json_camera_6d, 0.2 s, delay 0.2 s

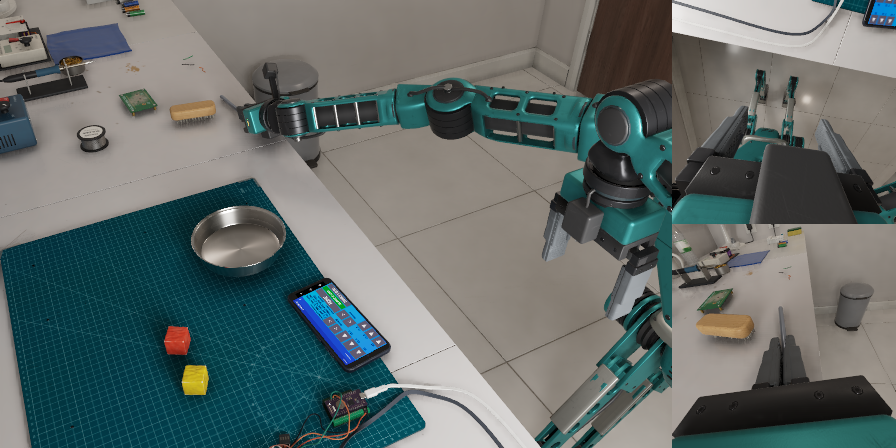R -192 -239 1400, -55 -20 81, 81 -39 45, 8. L 284 60 749, 1 77 64, -45 -57 69, 94. Camera 726, -1 -77 -64
{"right": {"position": [-0.192, -0.239, 1.400], "rotation": [-0.226, -0.901, -0.370, 0.807, -0.386, 0.447], "gripper": 0.008}, "left": {"position": [0.284, 0.060, 0.749], "rotation": [-0.893, 0.294, -0.341, -0.450, -0.573, 0.685], "gripper": 0.094}}

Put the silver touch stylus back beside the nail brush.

{"right": {"position": [-0.192, -0.239, 1.400], "rotation": [-0.229, -0.901, -0.368, 0.807, -0.387, 0.447], "gripper": 0.022}, "left": {"position": [0.284, 0.059, 0.750], "rotation": [-0.893, 0.294, -0.341, -0.450, -0.572, 0.685], "gripper": 0.094}}
